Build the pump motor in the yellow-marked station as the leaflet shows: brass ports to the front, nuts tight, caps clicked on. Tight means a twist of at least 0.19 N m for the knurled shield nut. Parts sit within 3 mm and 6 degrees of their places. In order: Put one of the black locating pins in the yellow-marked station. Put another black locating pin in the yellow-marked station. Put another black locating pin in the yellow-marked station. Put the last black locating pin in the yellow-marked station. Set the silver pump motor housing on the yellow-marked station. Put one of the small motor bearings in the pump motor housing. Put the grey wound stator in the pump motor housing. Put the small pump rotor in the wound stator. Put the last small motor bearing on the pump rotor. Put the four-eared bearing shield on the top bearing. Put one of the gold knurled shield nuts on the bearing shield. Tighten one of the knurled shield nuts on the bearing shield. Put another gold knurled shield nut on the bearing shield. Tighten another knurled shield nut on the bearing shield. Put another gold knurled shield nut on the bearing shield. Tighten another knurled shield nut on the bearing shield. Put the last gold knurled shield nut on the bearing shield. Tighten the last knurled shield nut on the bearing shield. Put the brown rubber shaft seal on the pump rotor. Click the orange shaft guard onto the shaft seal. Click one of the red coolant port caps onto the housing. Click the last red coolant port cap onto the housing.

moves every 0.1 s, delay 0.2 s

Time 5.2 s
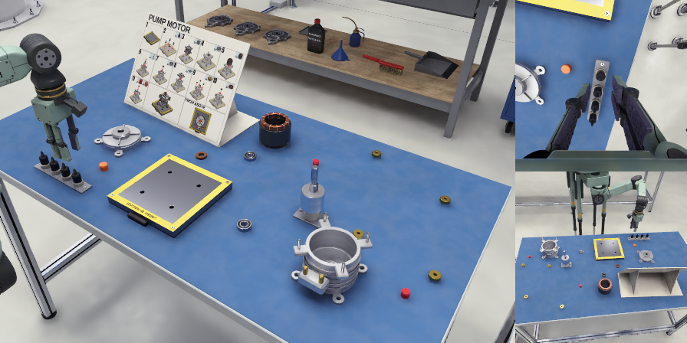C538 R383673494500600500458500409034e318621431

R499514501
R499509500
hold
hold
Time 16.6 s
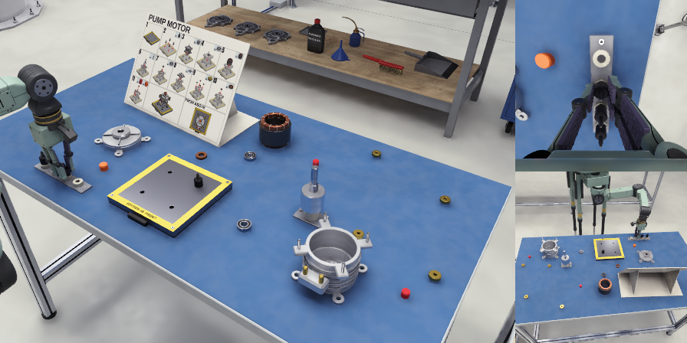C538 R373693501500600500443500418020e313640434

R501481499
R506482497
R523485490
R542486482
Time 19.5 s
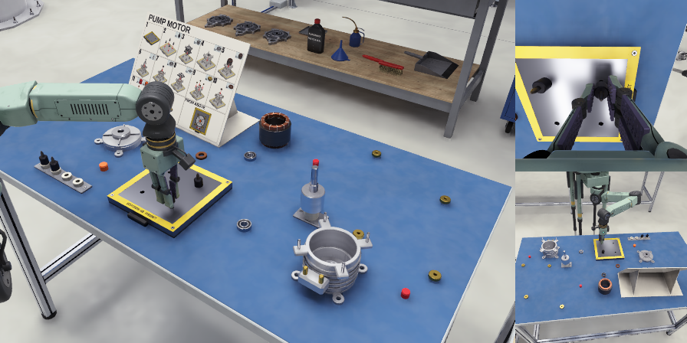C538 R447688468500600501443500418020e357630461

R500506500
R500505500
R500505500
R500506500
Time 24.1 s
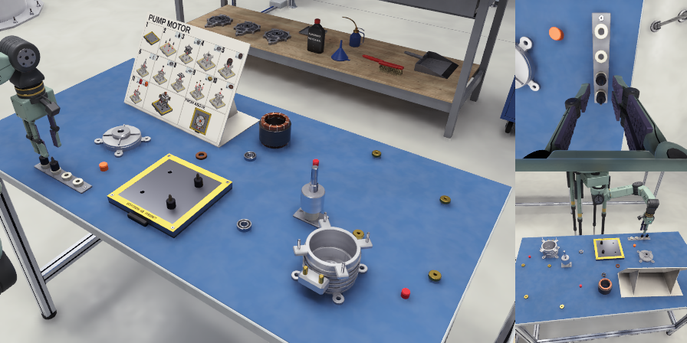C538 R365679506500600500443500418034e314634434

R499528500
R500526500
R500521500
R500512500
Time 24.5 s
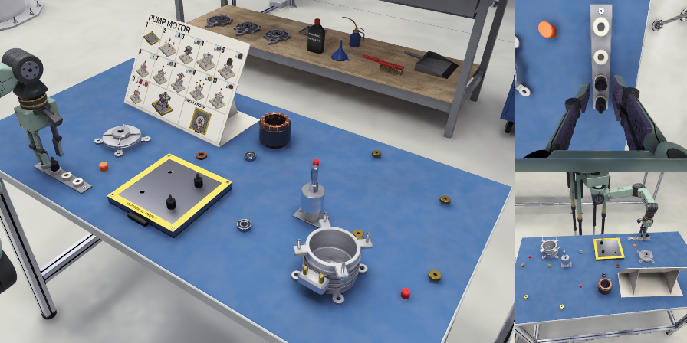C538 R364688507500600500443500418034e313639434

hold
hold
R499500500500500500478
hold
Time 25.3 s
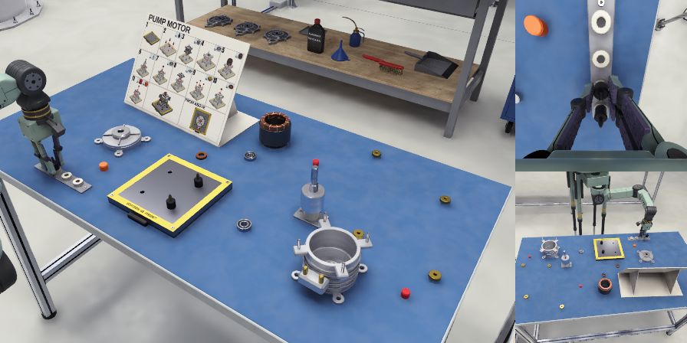C538 R364693507500600500443500418021e312642434

hold
hold
R500492500
R501483500
R503479500
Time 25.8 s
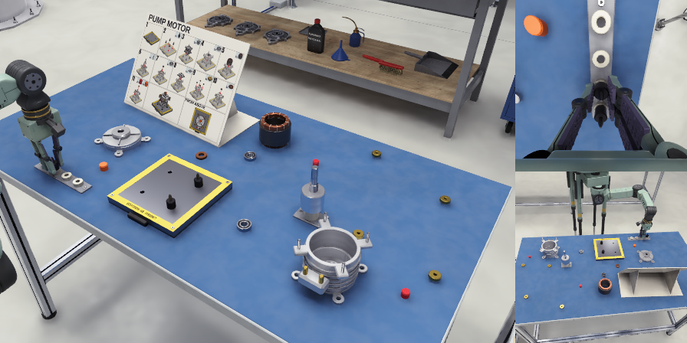C538 R364693507500600500443500418020e312642434

R507481500
R517486499
R528490498
R534493498
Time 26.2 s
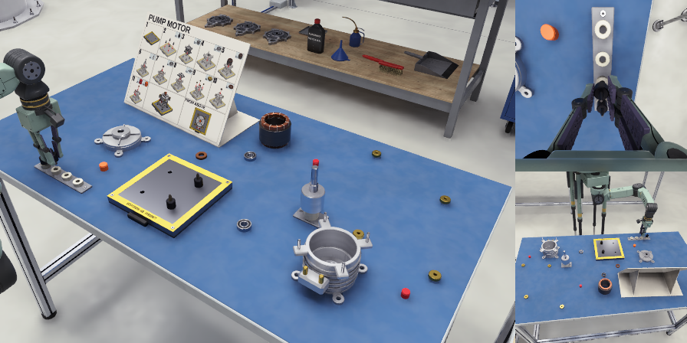C538 R366686507500600500443500418020e314638434

R535493498
R543493497
R552493496
R559494496
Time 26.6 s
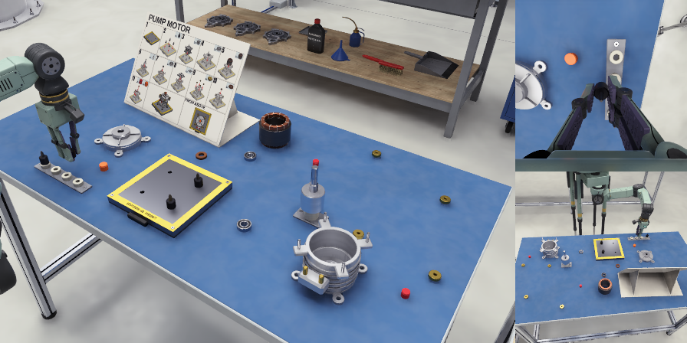C538 R380683506500600500443500418020e319635439

R559495496
R558496496
R558498497
R557501497
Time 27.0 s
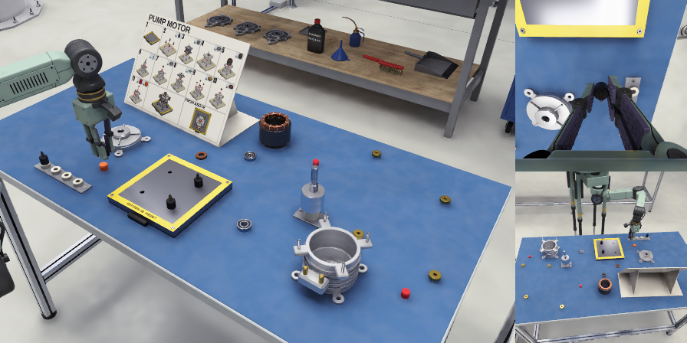C538 R404680504500600500443499418020e331632449

R557504496
R555507496
R552511497
R536515498
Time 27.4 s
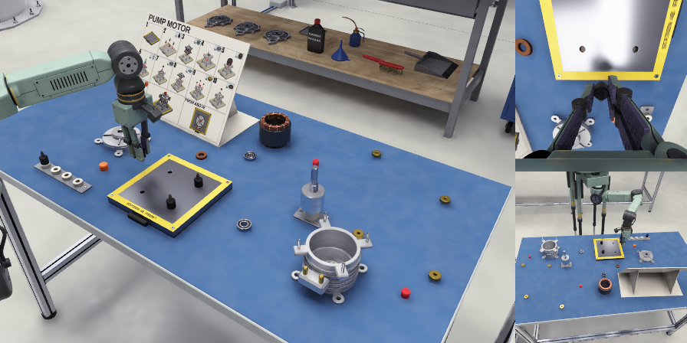C538 R428681503499600499443499418020e348631458

R520515499
R507510499
hold
R500500500500500499490
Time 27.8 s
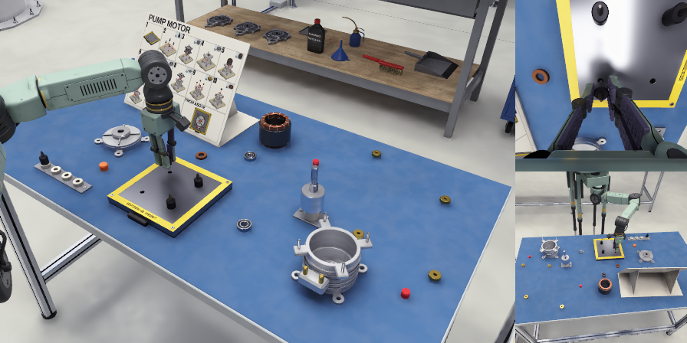C538 R441687503500600500443500418020e360633463

hold
R500499500500500500500
hold
hold
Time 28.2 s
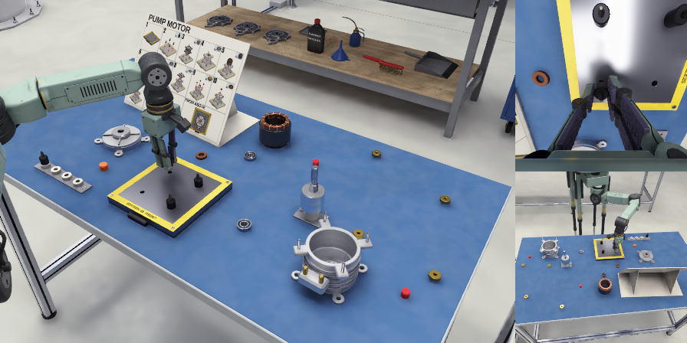C538 R441687502501600500443500418020e360634463

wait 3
R500501500
R500504501
R500505501
R500506501
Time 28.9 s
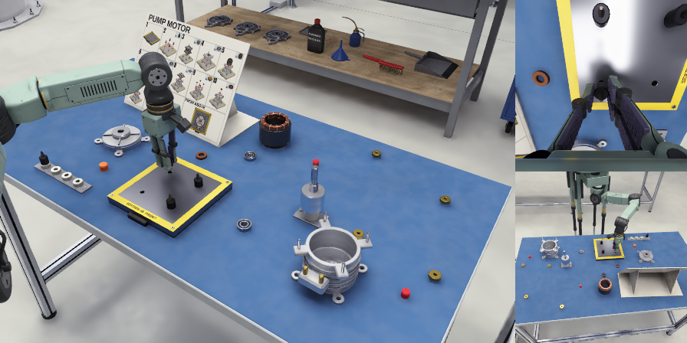C538 R441687502500600500443500418020e360634463

R500505500
R500505500
R500505500
R500507500
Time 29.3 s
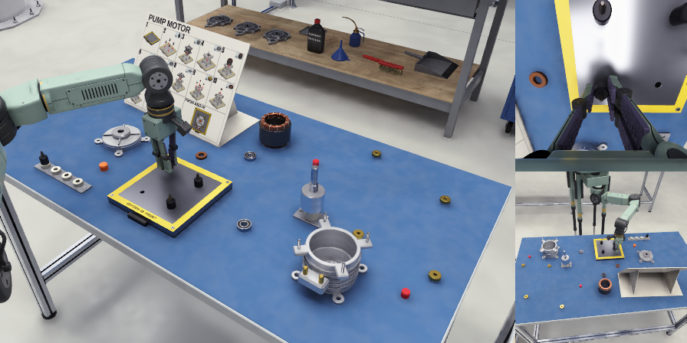C538 R441690503500600500443500418020e360635464

R500506500
R500506500
R500504500
hold
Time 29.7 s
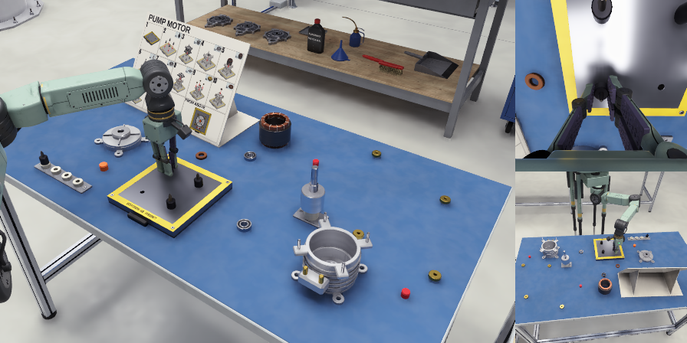C538 R441692503500600500443500418020e360636464

hold
R500501500
R500500500500500500515
R500500500500500500514
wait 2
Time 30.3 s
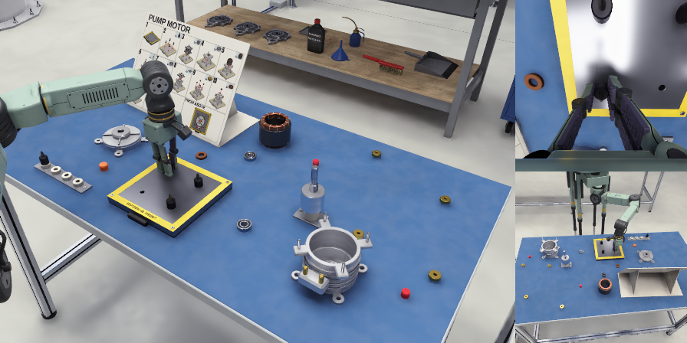C538 R441692503500600500443500418022e360636464

hold
hold
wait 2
R500491500
R500481500
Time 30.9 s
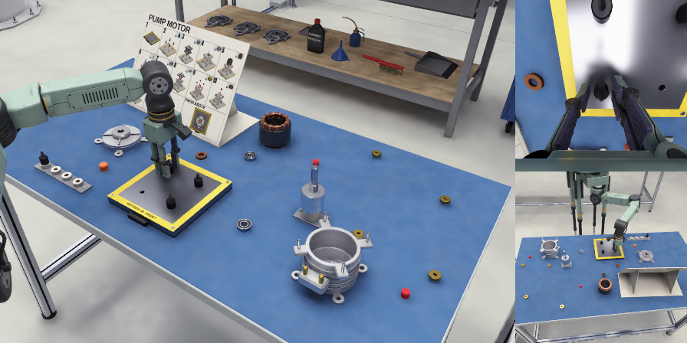C538 R441692503500600500443500418034e359636464

R500471500
R496468501
R478470503
R459476505
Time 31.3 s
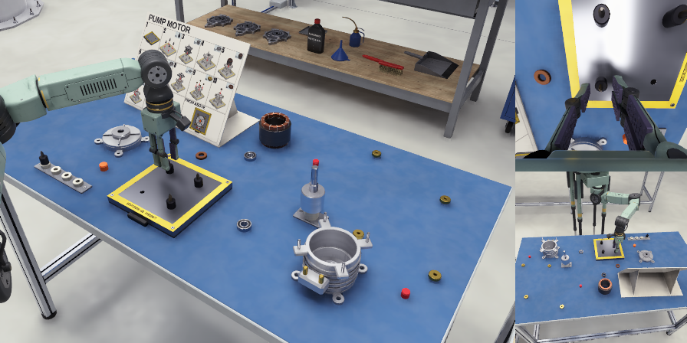C538 R441684503500600500443500418034e360633463

R446483507
R443489507
R442494507
R442496508
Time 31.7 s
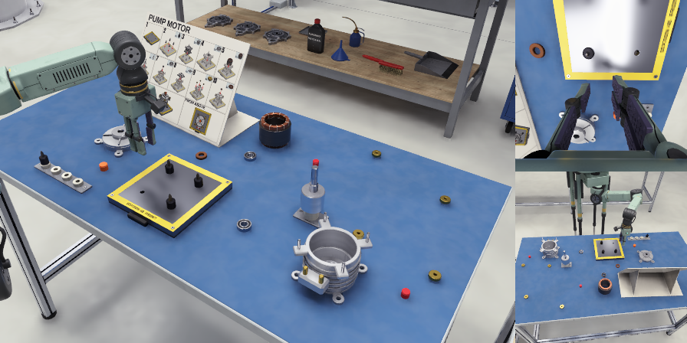C538 R424675505500600500443501418034e350629459

R443498507
R442500507
R442501507
R443502508
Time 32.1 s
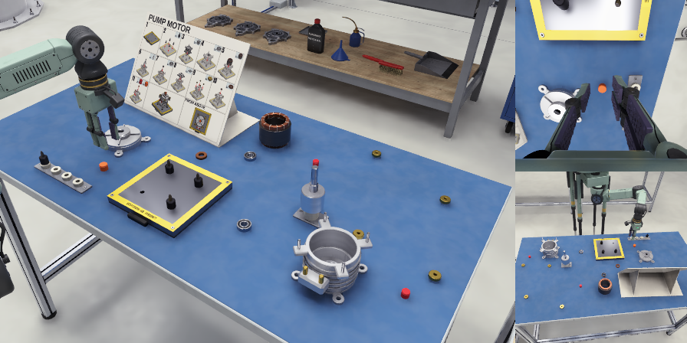C538 R400673507501600500443500418034e335630451

R442504508
R444505507
R445506507
R449508507
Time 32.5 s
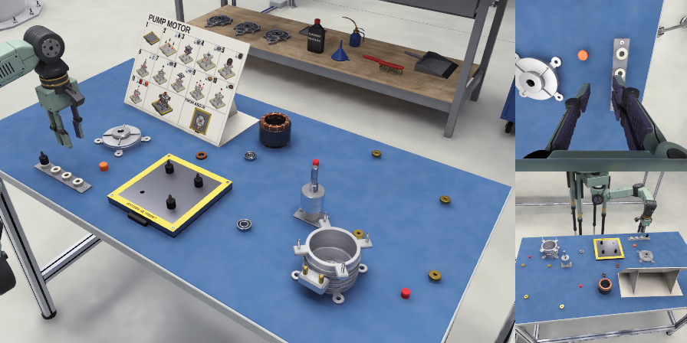C538 R376675510501600500443500418034e323632442

R461509505
R475509503
R489505501
R496502501
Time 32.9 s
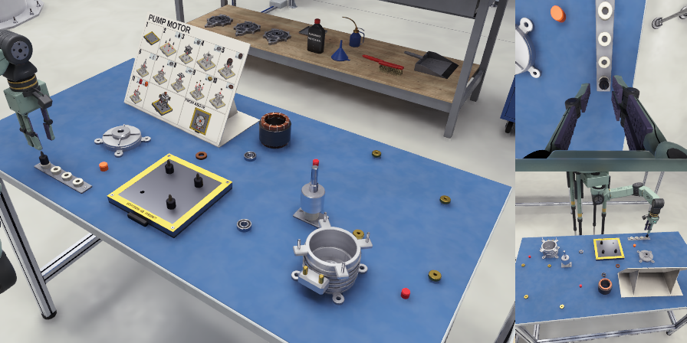C538 R358678513501600500443500418034e316635435

R500500500
hold
hold
hold
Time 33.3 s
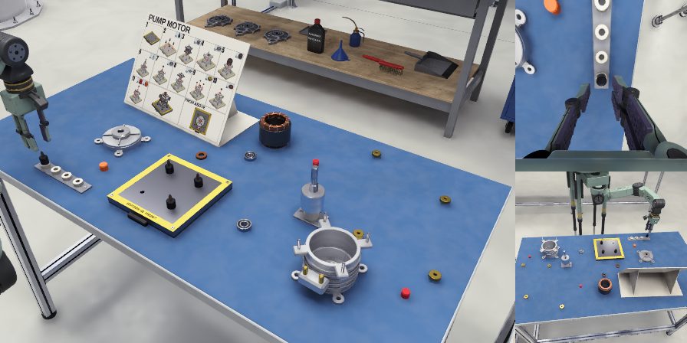C538 R356679513500600500443500418034e315636435

R499508501
R497517502
R497525501
R498528501
R500526500
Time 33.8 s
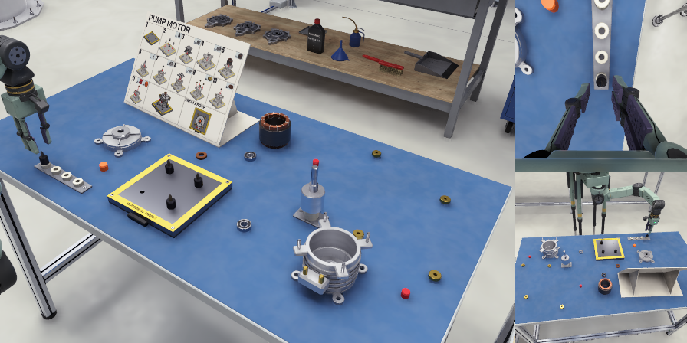C538 R355682513500600500443500418034e314637435

R500520500
R500512500
hold
hold
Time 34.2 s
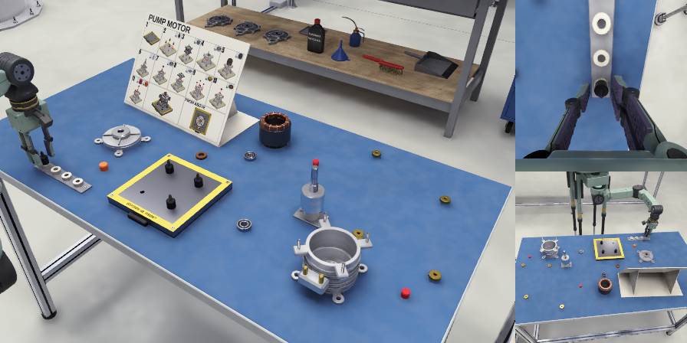C538 R355693513500600500443500418034e313643434

R500500500500500500478
hold
R500500500
hold
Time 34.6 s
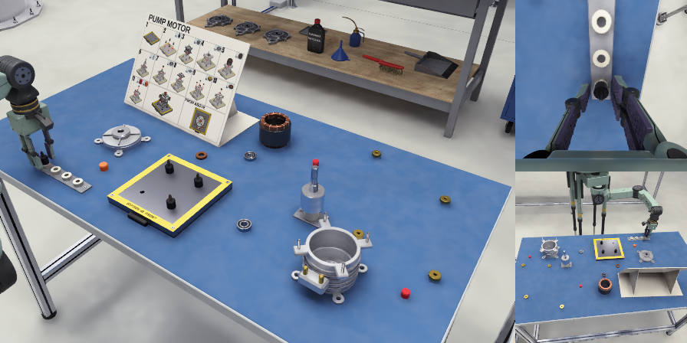C538 R355693513500600500443500418034e313643434

hold
hold
hold
hold
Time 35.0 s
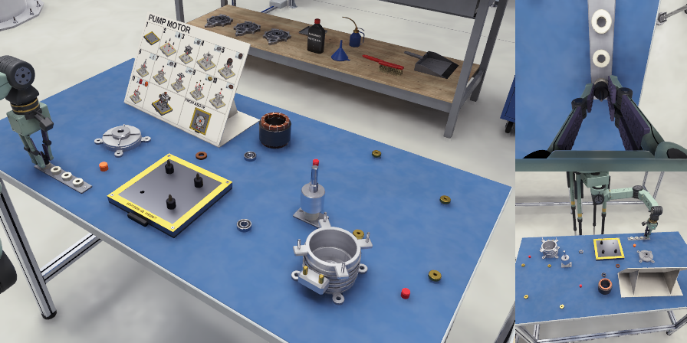C538 R355693513500600500443500418021e313643434

R500491500
R500483500
R503479499
R507482497
R516486493
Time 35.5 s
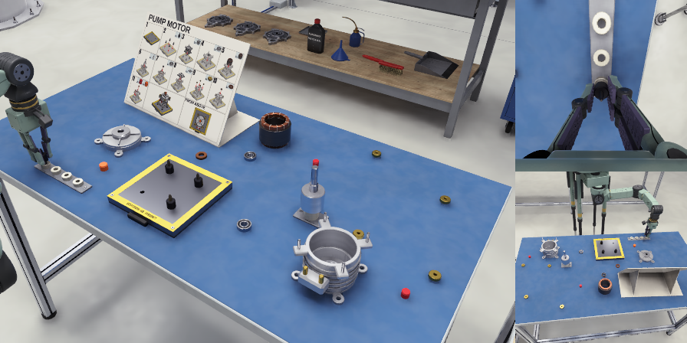C538 R355689513500600500443500418020e313640434

R526490489
R531493486
R534494485500500500500
R540493482
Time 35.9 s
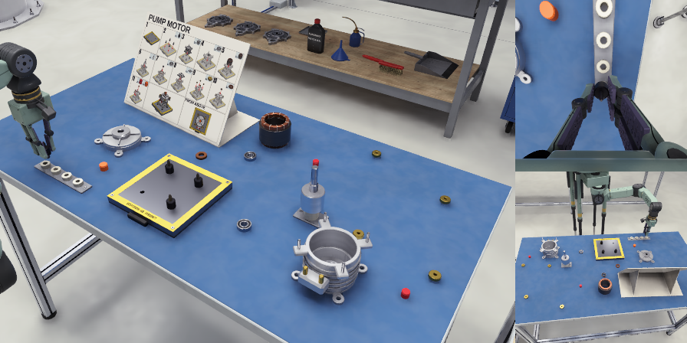C538 R361684511500600500443500418020e314638435

R549492479
R554493476
R554496476
R553498476
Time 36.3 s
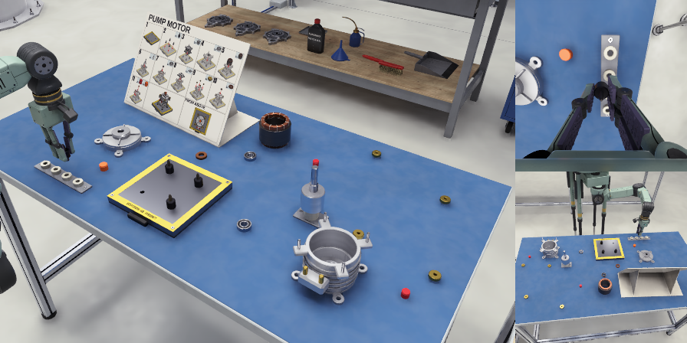C538 R378681503500600500443500418020e318635438

R555499476
R554500476
R554503476
R551507478
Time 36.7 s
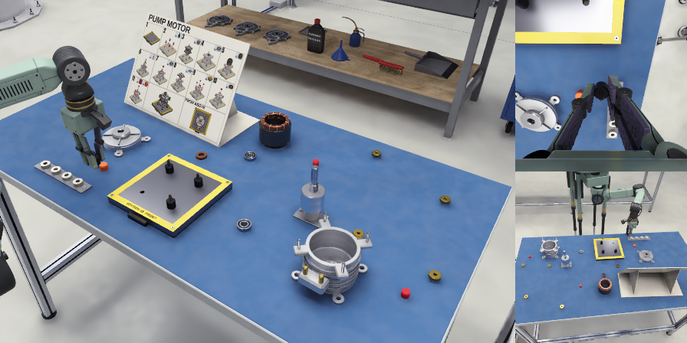C538 R400680494500600500443500418020e326632445

R549512479
R534514486
R519515492
R507510497
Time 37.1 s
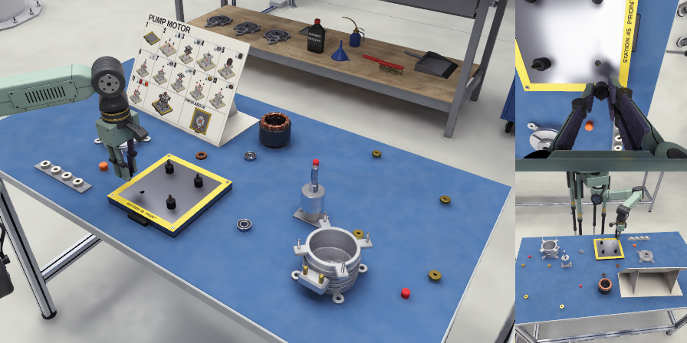C538 R422683484499600500443500418020e338630453

hold
hold
hold
hold
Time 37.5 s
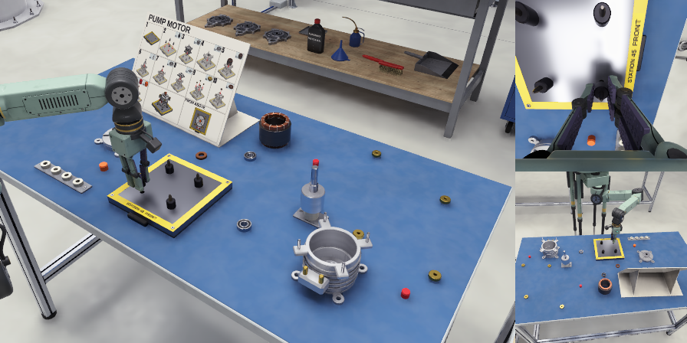C538 R427687482500600500443500418020e341632455

R499501500
R499503500
R499505500
R500505500
R500505500
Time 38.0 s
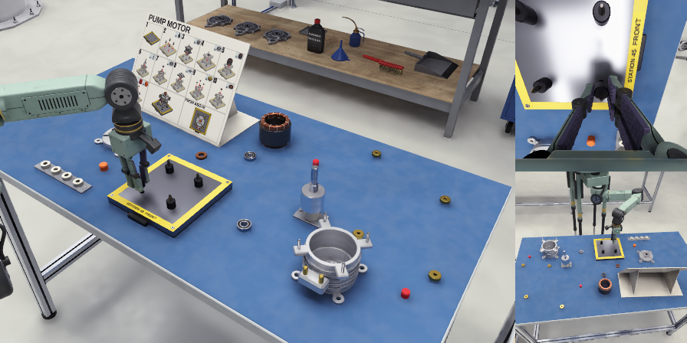C538 R427688482500600500443500418020e341632455

R500505500
R500505500
R500505500
R500506500
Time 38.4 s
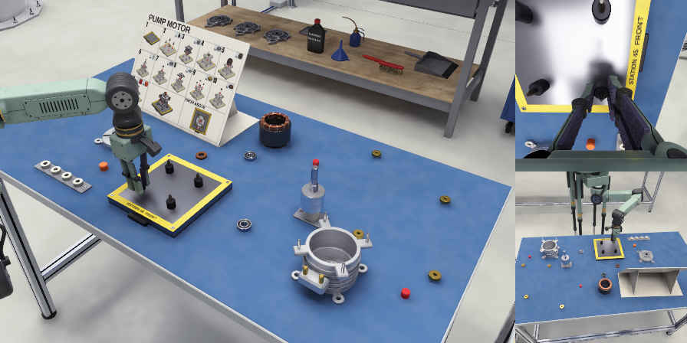C538 R427690482500600500443500418020e341633455

R500506500
R500504500
hold
hold
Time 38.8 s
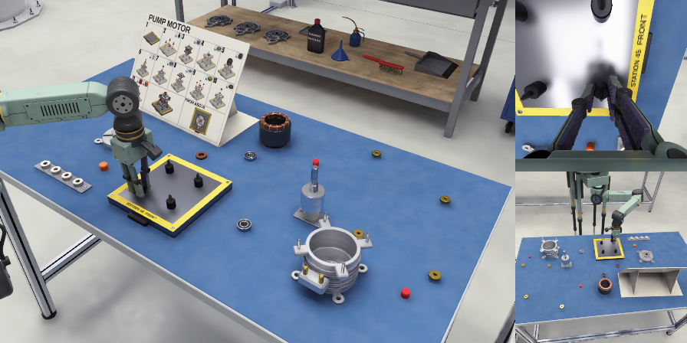C538 R427692482500600500443500418020e340634456

hold
R500500500500500500514
hold
hold
hold
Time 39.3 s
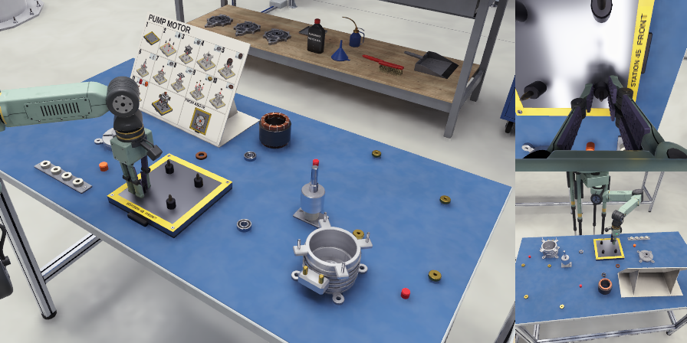C538 R427692482500600500443500418025e340634456

hold
hold
R500492500
R500483500
R501474500
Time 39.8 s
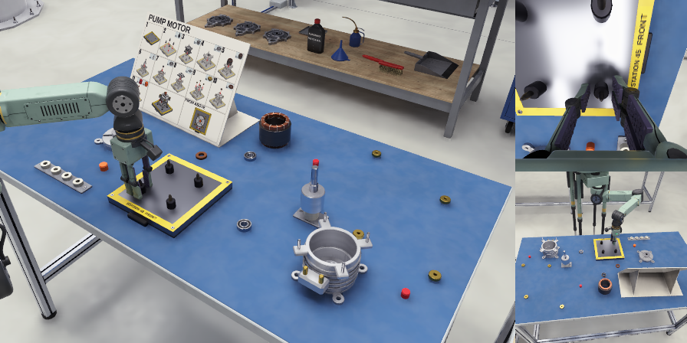C538 R427692482500600500443500418034e340634456

R503470498500497500506
R515472491500487500500
R530476484500476500513
R541482478500468500500e534483508
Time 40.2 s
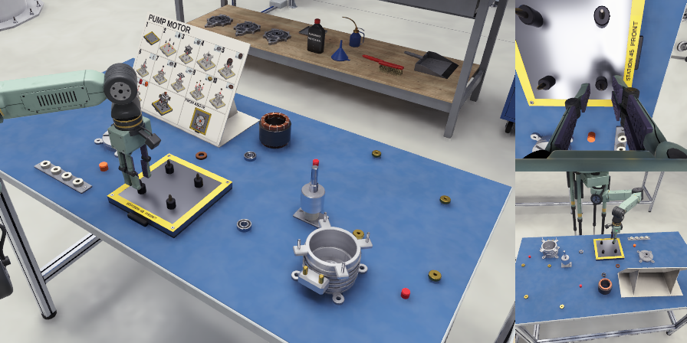C538 R427683482500600500445500417035e341629455

R545485475500464500510e538490511
R547488473499461500500e542499514
R547490473500461500513e543496511
R548493474500461499500e545500510
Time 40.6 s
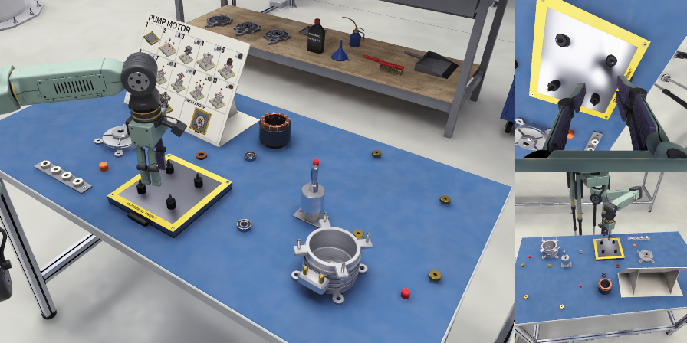C538 R442675474500600500483500401051e354623458

R548493473500460499512e546496506
R547494473499460499500e547496503
R548495473500460500512e549498502
R547496473500461500500e548496498
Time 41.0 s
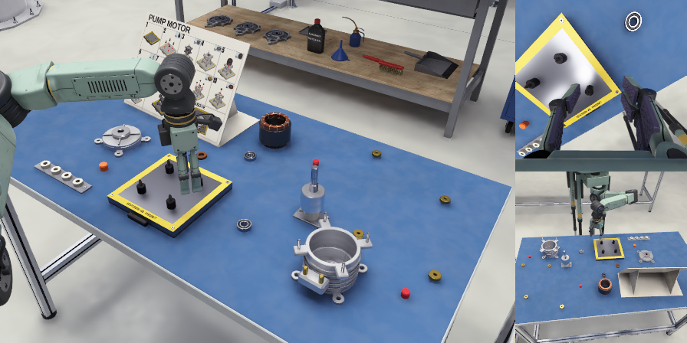C538 R462671463500600500538500407067e372622462

R548496473500461499512e550501497
R548496473500460499500e549500493
R548497473500460499512e549499489
R548498474500461500500e549502487
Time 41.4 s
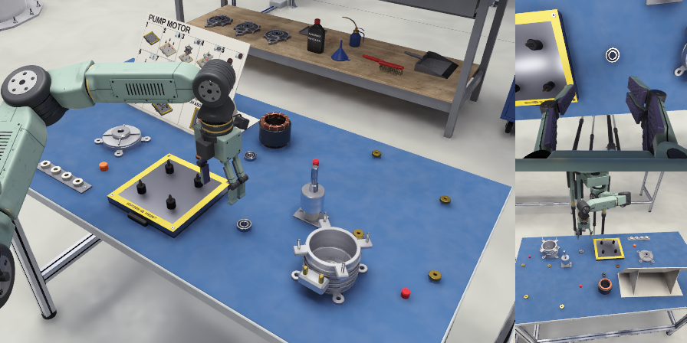C538 R482669452499600500581501442082e393620461

R548498473500461499513e550503484
R547499474500461499500e547499480
R548499473501460499513
R548500473501460499500
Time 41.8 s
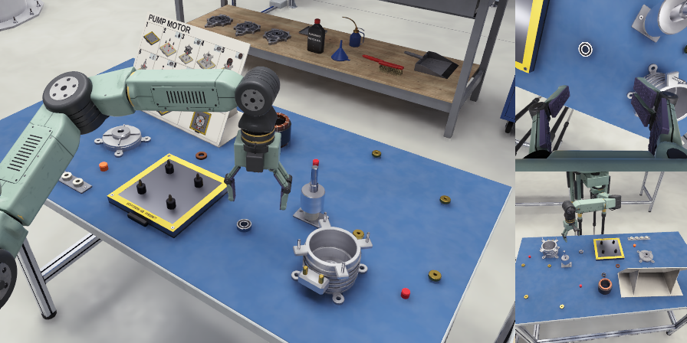C538 R502668441499600500600501494098e414621456

R547501474500461499511
R546502475500463499500
R543503477500465499507
R533505482501473499500
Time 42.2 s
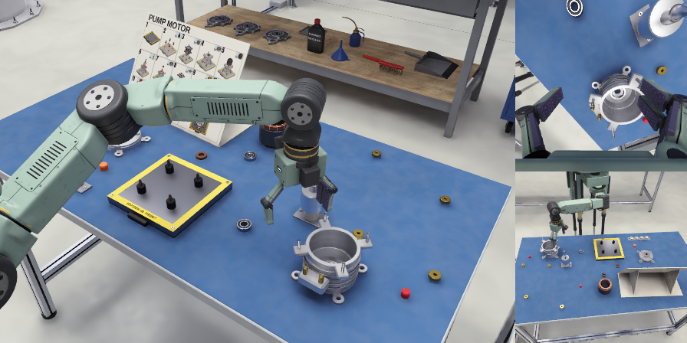C538 R521668430499600500588501548114e433620445

R521505489501482499500
R510504495500491499500
hold
hold
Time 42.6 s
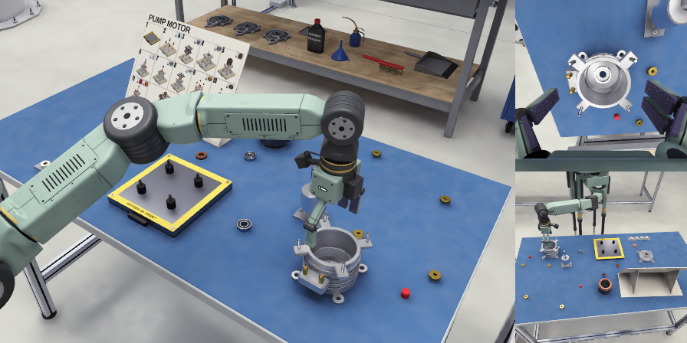C538 R535670422499600500562500578120e447622433

R500500501
hold
hold
R502506500
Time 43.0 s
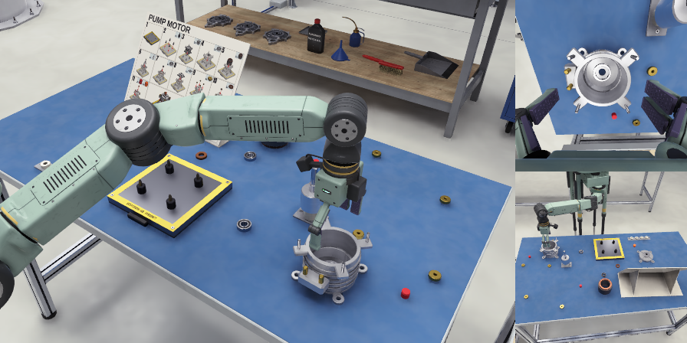C538 R536670422500600500560500580120e447622433

R503513501
R503520501
R502523500
R501525500
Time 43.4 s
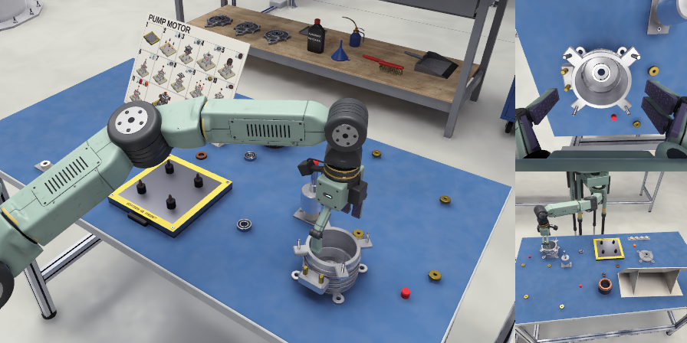C538 R537673422500600500560500580120e448623433

R500525500
R500522500
R500517500
R500509500
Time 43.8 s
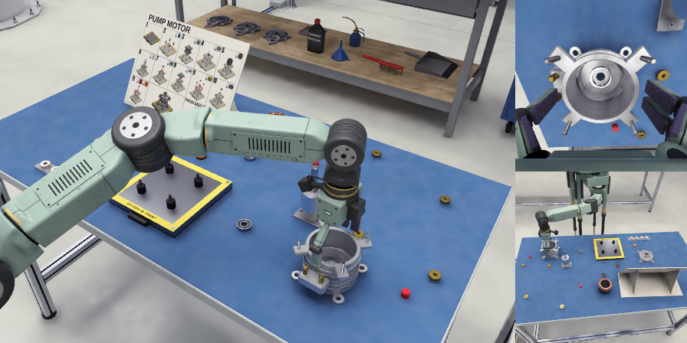C538 R537684422500600500560500580120e448627435

hold
hold
R500500500500500500476
hold
hold
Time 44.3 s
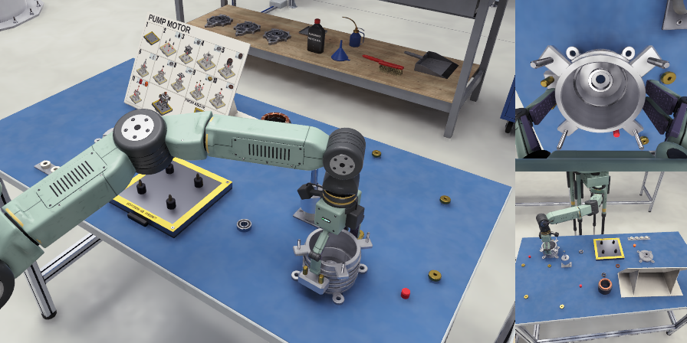C538 R537687422500600500560500580120e448629436

hold
hold
hold
hold
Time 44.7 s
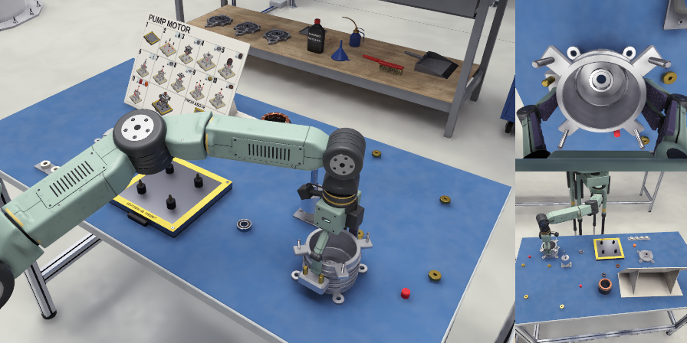C538 R537687422500600500560500580109e448629436

hold
R500497501
R500494501
R497490502
R492485503
